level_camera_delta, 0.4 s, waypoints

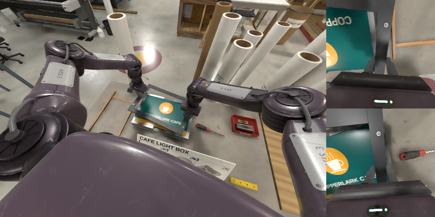R 165 642 348, 0 100 0, 89 0 -46, 32. L -168 643 523, 0 100 0, -89 0 46, 32. Base. Head 26 57. Camera 1621, 0 84 54, 100 0 0

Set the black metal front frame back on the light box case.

R504499498500500500468 L503497499500500500468 B500499499
